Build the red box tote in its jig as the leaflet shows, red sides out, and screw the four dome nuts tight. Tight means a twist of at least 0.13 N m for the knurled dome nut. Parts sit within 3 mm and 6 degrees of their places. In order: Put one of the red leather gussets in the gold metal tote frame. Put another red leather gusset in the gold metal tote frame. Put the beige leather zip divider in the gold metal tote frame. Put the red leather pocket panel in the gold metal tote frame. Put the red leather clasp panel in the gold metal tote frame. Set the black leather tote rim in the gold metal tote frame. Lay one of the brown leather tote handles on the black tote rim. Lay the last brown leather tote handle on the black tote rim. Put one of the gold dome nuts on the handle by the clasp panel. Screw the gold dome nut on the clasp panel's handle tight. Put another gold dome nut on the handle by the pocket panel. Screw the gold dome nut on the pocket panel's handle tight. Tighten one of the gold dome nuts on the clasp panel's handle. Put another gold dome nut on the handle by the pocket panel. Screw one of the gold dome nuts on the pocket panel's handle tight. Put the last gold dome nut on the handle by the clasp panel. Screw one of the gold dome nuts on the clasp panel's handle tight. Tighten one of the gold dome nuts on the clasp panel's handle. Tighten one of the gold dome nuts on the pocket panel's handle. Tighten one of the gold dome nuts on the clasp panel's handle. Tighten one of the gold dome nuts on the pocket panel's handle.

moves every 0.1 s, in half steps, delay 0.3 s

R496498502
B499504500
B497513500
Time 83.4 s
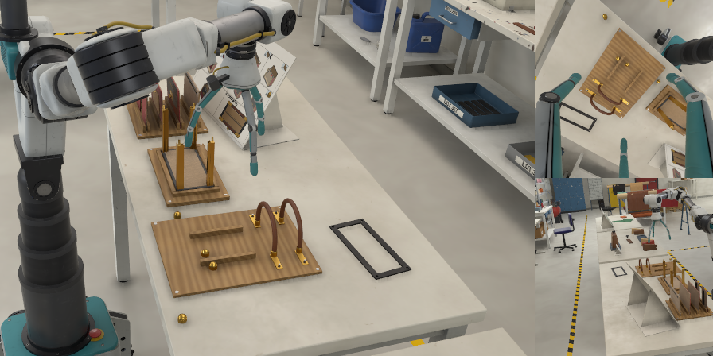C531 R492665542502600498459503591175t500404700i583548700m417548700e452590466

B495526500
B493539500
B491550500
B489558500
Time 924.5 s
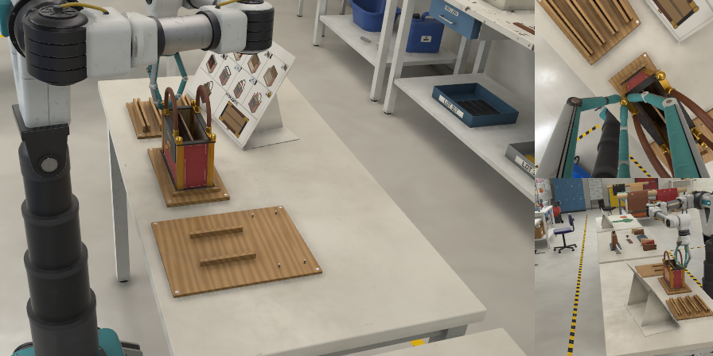C531 R446688638498600502558503418014t500486698i513506699m490506698e496605564

R498498500500596500500t500502499i497499499m502499499
Rt500499500i501500500m500501500
R498498500500522498500t500499500i502501500m499501500
R498498500500500498500t500498500i502501500m499501500
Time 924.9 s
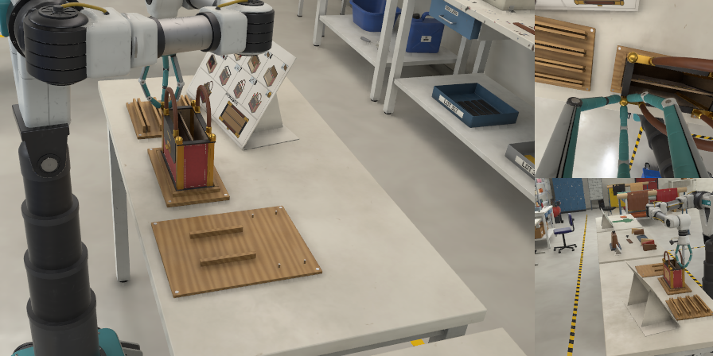C531 R447688637499600503488503401013t500486698i512506699m490506698e496606564

R498498500500460498500t500498500i502502500m498501500
R496498500500416500500t500498500
R496498500500382500500t500499500
R496498500498366500500t500498500i502501500m497502500
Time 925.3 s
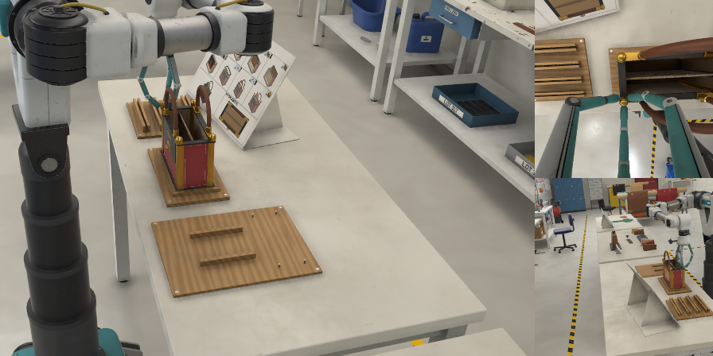C531 R447688636500600503474503403018t500484698i515507699m488507698e496606564

R498498500500362500500t500498501i502501500m496502501
R498498500500368500500t500500501i498499500m500499501
R500498500500404500500t500503501i496499500m502498501
Rt500504500m504498500
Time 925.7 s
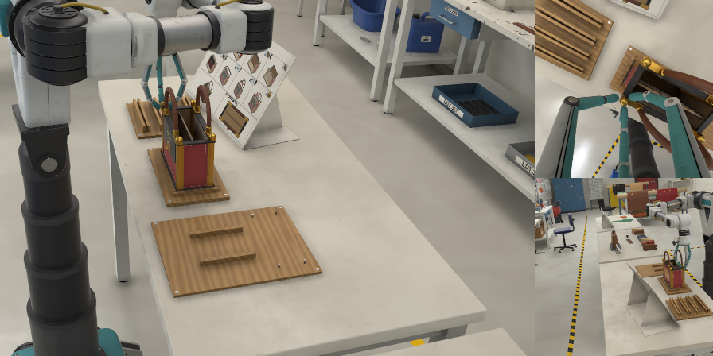C531 R446688638499600502535503406023t500482698i516509699m486509698e496605564

Rt500505500i496498500m504498500
R498500500500502500500t500503499i497498499m504498499
R496500500500542500500t500507498i491495497m509495497
R496500500500584500500t500511496i486492494m514492494
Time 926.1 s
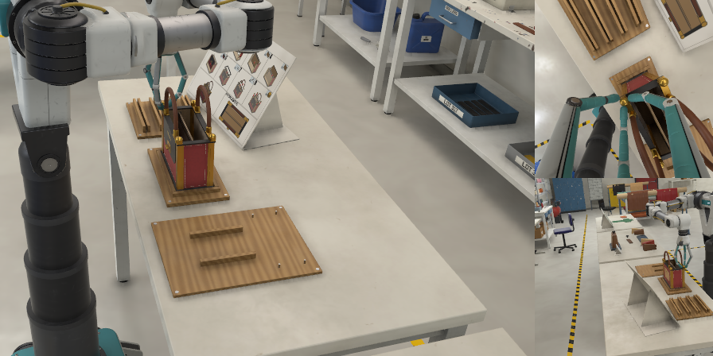C531 R445687639498600501576503435018t500485699i513508699m487507699e496604564

R496498500500618500500t500511496i485492494m514491494
R498498500500632500500
R498498500500636500500e500512498
R498498500500630500500
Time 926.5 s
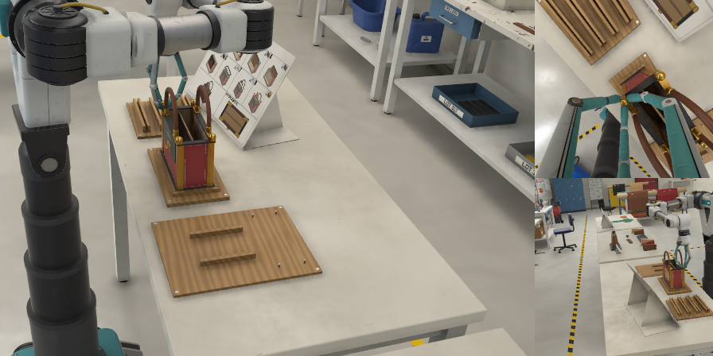C531 R446688638498600502558503418013t500487699i512506699m490507699e496604564

R498498500500596500500i485494495m513490495
hold
hold
hold
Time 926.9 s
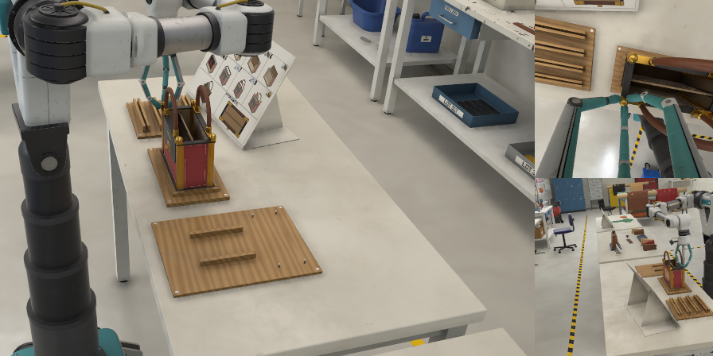C531 R447688637499600503488503401013t500487698i512506699m490507699e496606564

hold
Ri486495495m513489494
Rt500505498i493497497m506494497
Rt500501500i500499500m501500500
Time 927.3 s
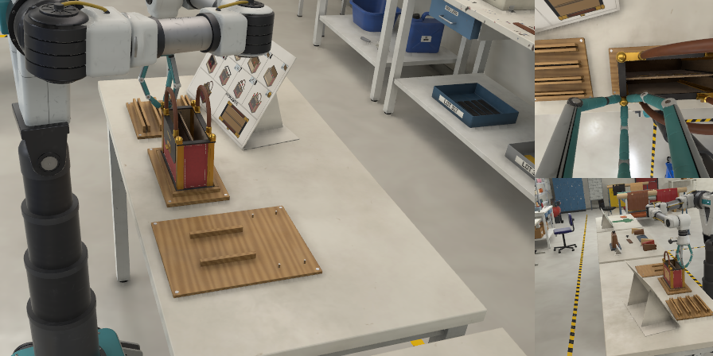C531 R447688636500600503473503404012t500487699i511506699m490507699e496606564

R496498500500502498500t500499500i501500500m500501500
Rt500499500i501501500m499501500
R496498500500480500500t500498500i502501500m498501500
R498498500500436500500t500497500i502501500m498501500
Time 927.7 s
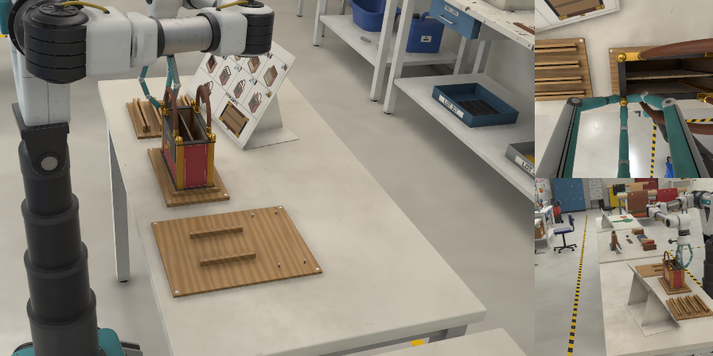C531 R447688636500600503473503404015t500486699i512506699m489507699e496606564

R498498500500396500500t500496500i503502500m497502500
R498498500500372500500t500498500m496502500
R496500500500364500500t500498500i502502500m496502500
R496500500500360500500
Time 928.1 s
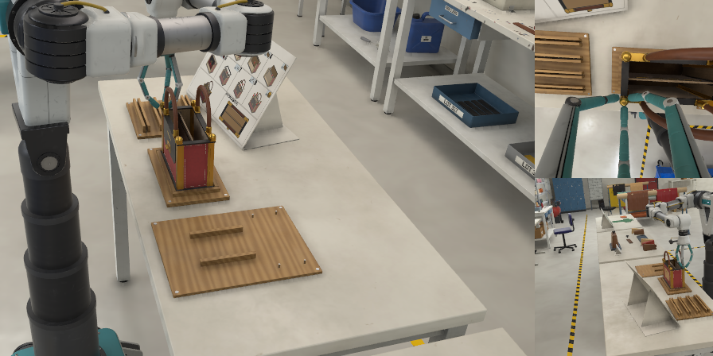C531 R447687637500600503490503401020t500483699i515508699m487508699e496606564

R498500500500384500500t500503500i496498500m504497500
R498498500500426500500i497498500m504497500
Ri497498500m504497500
Rt500503501i497498501m504498500
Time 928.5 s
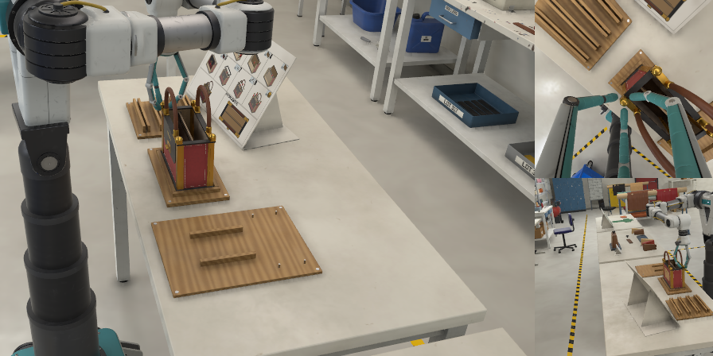C531 R445688639498600502561503421027t500480699i517510699m483510699e496605564

R498500500500522500500t500503501
R498498500500564500500t500501500i498499499m503499499
R496498500500604500500t500504498i493496497m508496497
R496498500500626500500t500507496i489494495m511493495
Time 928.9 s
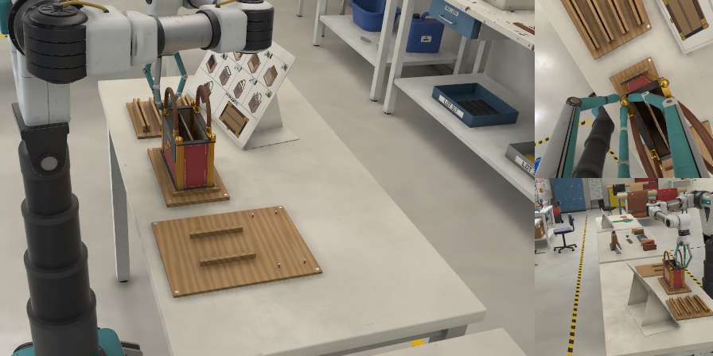C531 R445688639497600501577503436017t500485699i513507700m488507700e496605564

R496498500500634500500t500508496i487494495m511492495
R498498500500636500500t500507498i488495496m509492496
R498498500500614500500t500503499i494498498m504496498
R498498500500576500500t500500501i501500500m500501500
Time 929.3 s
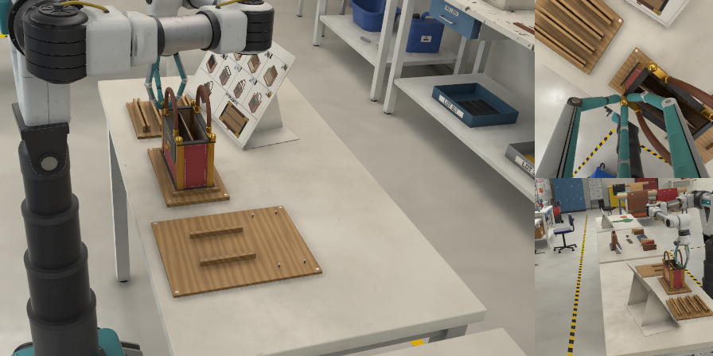C531 R446688638498600503533503406013t500487698i513506699m490507699e496605564

Rt500499500i502501500m499501500
Rt500499500i502501500m499501500
R498498500500480498500t500498500i502502500m498501500
R498498500500436498500t500497500i502502500m497501500
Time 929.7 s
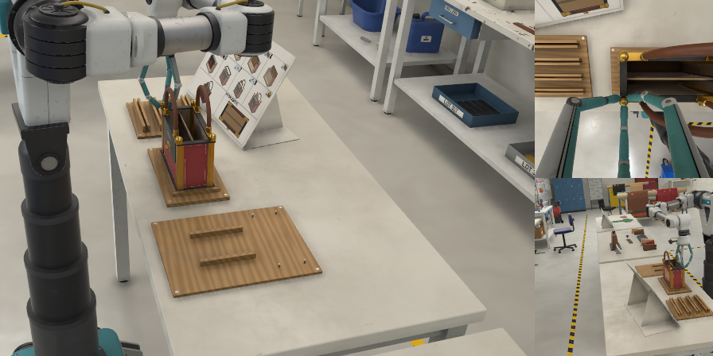C531 R447688636500600503475503403015t500485699i513506699m490507699e496606564

R496498500500396498500t500497500i503502500m497502500
R496498500500372500500m496502500
R496498500498364500500t500498500i502501500m496502500
R498498500498362500500i501501500
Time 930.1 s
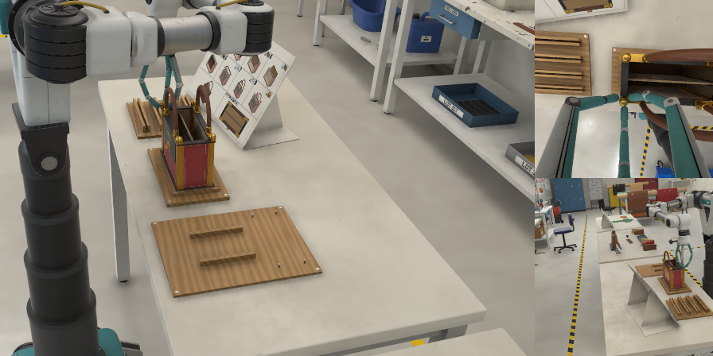C531 R447688637500600503490503401021t500482699i516508699m487508699e496606564

R498500500500384500500t500503501i496499501m503498501
R498500500500426500500m503498501
Rt500504500i496498500m503497500
R498498500
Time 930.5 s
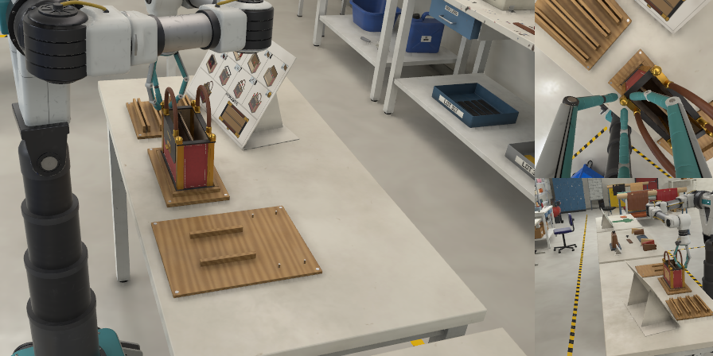C531 R446687638498600502560502420027t500480699i518509699m483511699e496604564

R498498500500522500500t500506498i493496497m507496497
R496498500500564500500t500509497i488493496m512493496
R496498500500604500500
R496498500500626500500t500506498i491496497m507496498
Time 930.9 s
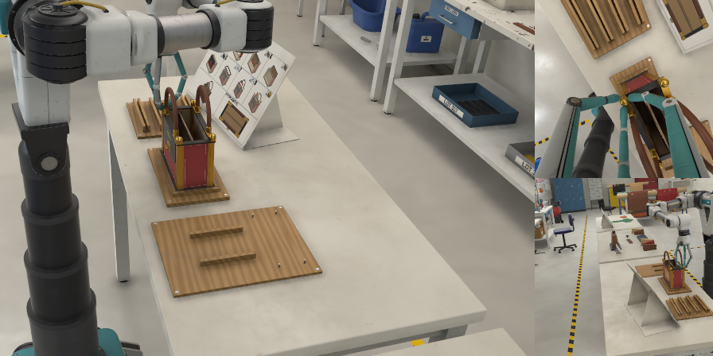C531 R445688639498600501577503436018t500485699i514508700m486508699e496604564

R498498500500634500500t500506498i488496496m507495497
R498498500500636500500
R498498500500614500500t500503499i494498498m504497499
R498498500500574500500t500501500i501500500m501500500
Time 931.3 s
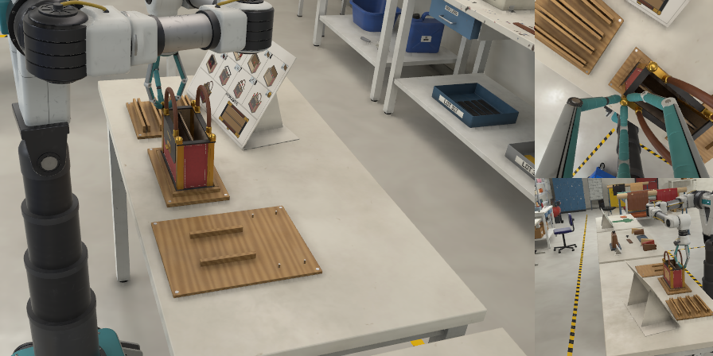C531 R446688638498600502533503406013t500487698i513505699m490506698e496605564

R498498500500536500500t500499500m500501500
R498498500500514498500t500499500i502501500m499501500
R498498500500482498500t500498500i502502500m498501500
R496498500500438500500t500497500i503502500m498501500
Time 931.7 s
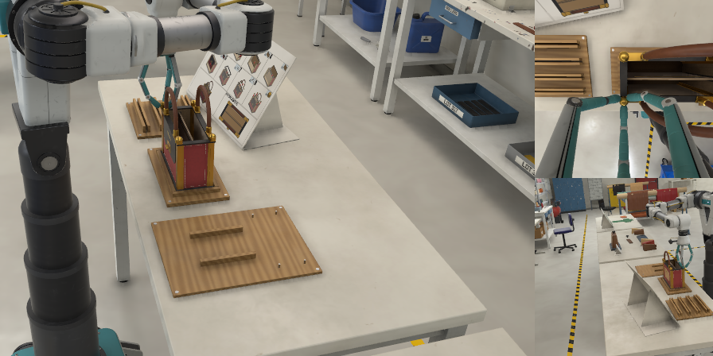C531 R447688636500600503475503403015t500486699i514505699m489507699e496605564

R496498500500396500500t500497500m497501500
R496500500500372500500i502502500m497502500
R498500500500362500500t500498500i501502500m497502500
R498500500500360500500m498501500
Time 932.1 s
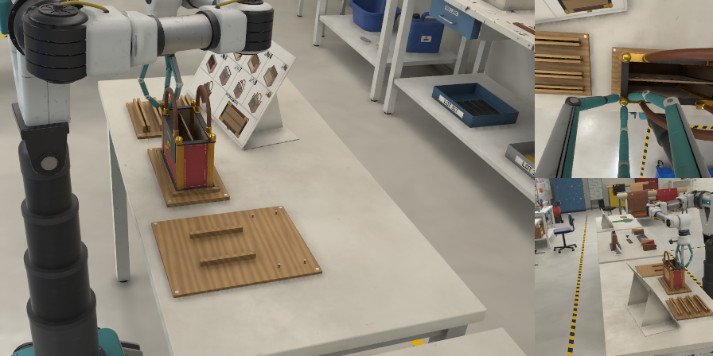C531 R447687637500600503490503401021t500483699i516507699m487508699e496605564

R498498500500384500500t500503501i495499500m503498501
R498498500500426500500t500503501i496498500m503498501
Rt500504500i496498500m504498500
Rt500501500i499500500m502499499
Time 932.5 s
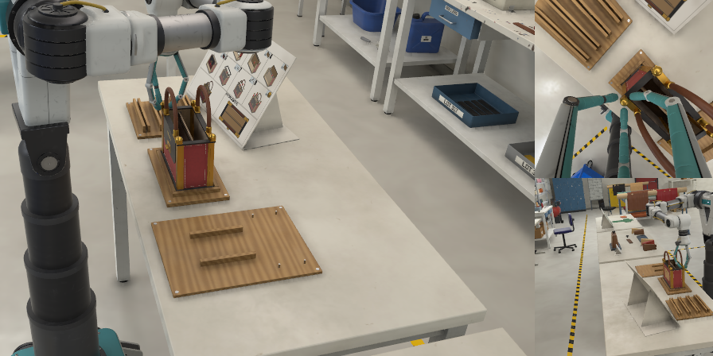C531 R445688639498600502561503421026t500481699i518509699m484510699e496604564

R498498500500522498500t500505498i494497498m507496497
R498498500500564498500t500509497i488493495m512493495
R498498500500604500500t500511496i485491494m515492494
R496498500500626500500t500508497i488494495m511494496e502514496
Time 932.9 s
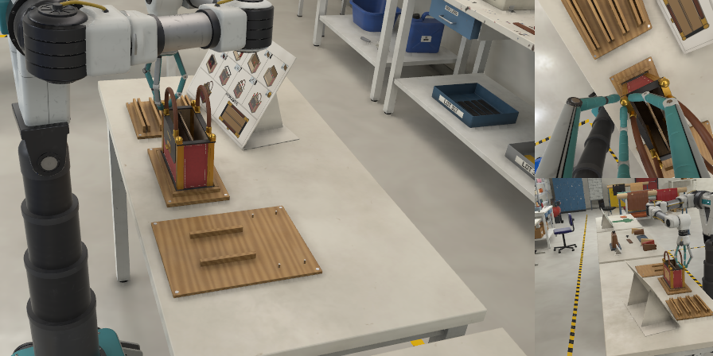C531 R445688639497600501577503436018t500485699i514508700m487507699e496604564

R498498500500634500500
R498498500500636500500t500509497i487493495m511493496
R498498500500614500500t500510497i486493495m512492495
R498498500500574500500
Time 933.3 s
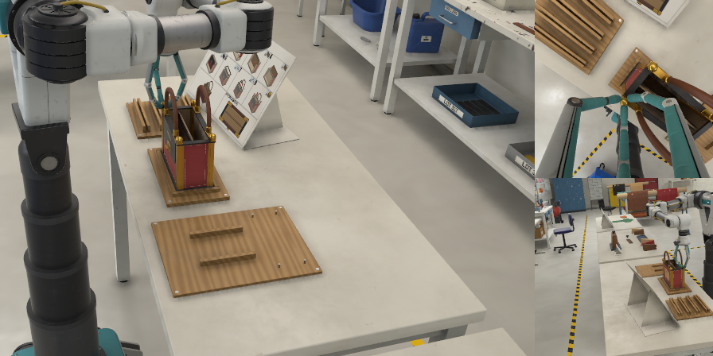C531 R446688638499600502533503406013t500487698i512507699m490506698e496605564

hold
hold
hold
hold
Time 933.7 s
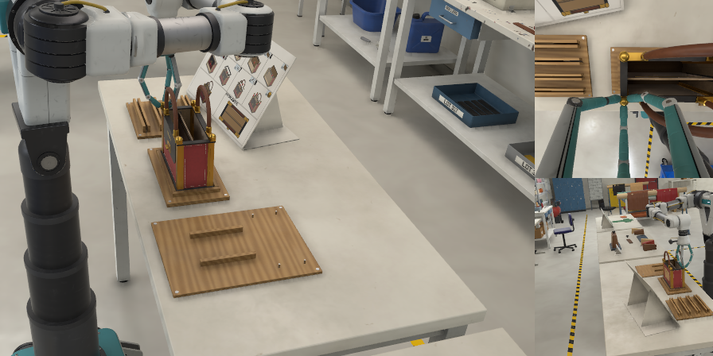C531 R447688636500600503476503403012t500487698i512507698m490505698e496606564

R498498500500502498500t500507498i490495497m509494497
Rt500502499i497498499m503498499
Rt500499500i501500500m499500500
R498498498500494500500t500499500i501501500m499501500
R498498500500458500500t500498500i501501500m499501500
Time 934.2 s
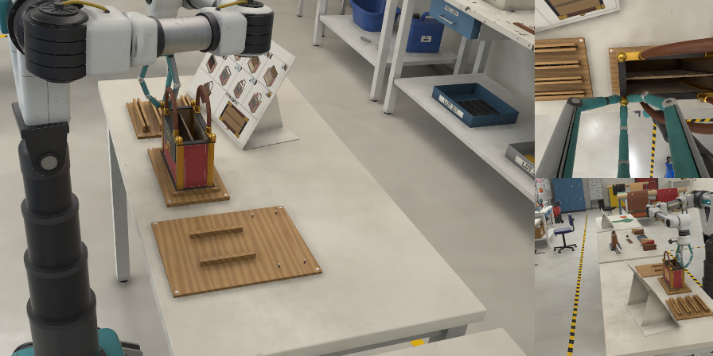C531 R447688636500600503473503404013t500487698i512507699m490506698e496606564

R498498500500416500500t500498500i502501500m498501500
R498498500500382500500t500497500i502501500
R496498500500366500500t500499500
R496498500500362500500t500498500i502501500m497502500
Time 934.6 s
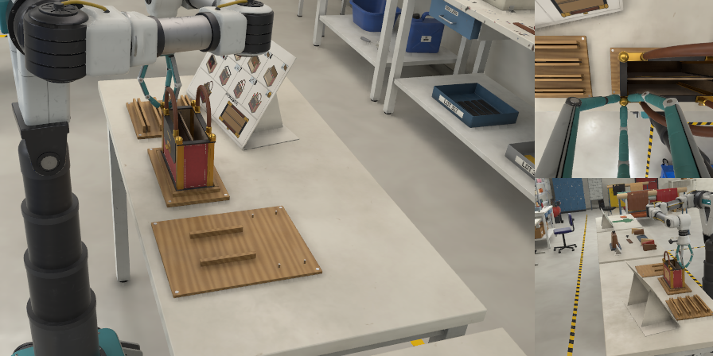C531 R447688637500600503483503402017t500485698i514508699m488507699e496606564

R498498500500368500500t500500501i498499501m501500501
R498498500500404500500t500502501i497498501m503499501
Rm503499501
Rt500504500i497498500m503499500
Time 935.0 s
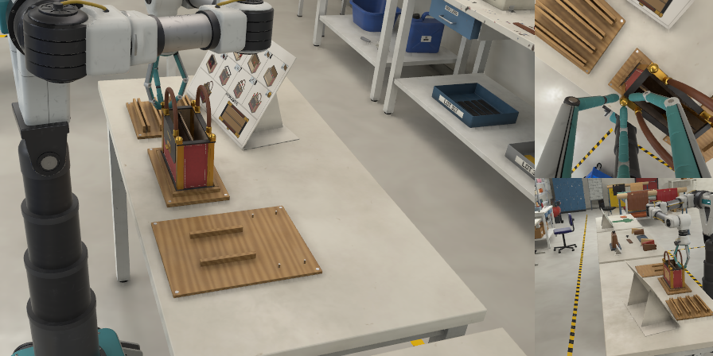C531 R446687639498600502553503415022t500482698i516509699m485508699e496605564

R498500500500502500500t500502499i496498498m504498498
R496500500500542500500t500505498i491495496m509495496
R496500500500584500500t500509496i485492494m514492494
R496498500500618500500t500510496i485492494m514491494
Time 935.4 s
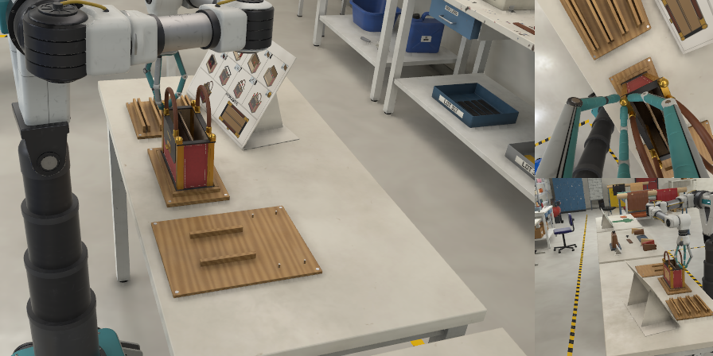C531 R445687639498600501577503436016t500485699i513507700m488507700e496604564

R496498500500632500500
R496498500500636500500t500505499i489496497m508492497
R496498500500630500500t500504499i491497497m506494497
R496498500500596500500t500502499i497499499m502498499
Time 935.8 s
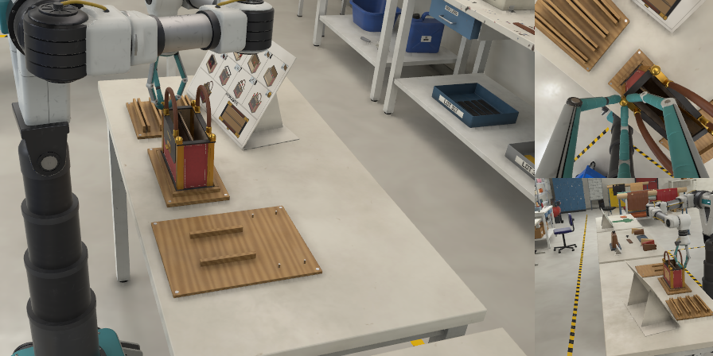C531 R446688638499600502542503409013t500487698i512505699m490507699e496605564

R496498500500556500500t500500499i501500500m500501500
Rt500499500i501501500m499501500
R498498500500500500500t500499500i501502500m498501500
R498498500500458500500t500498500i501502500m498501500
